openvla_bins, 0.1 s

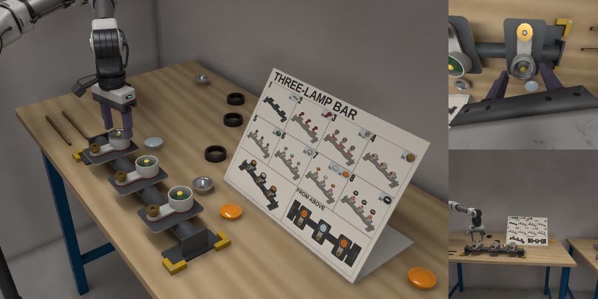R -268 -52 1202, 0 85 53, -78 -34 53, 65. Base. Camera 711, -1 -84 -54

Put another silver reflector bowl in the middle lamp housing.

131 118 130 128 128 128 161 128 128 128
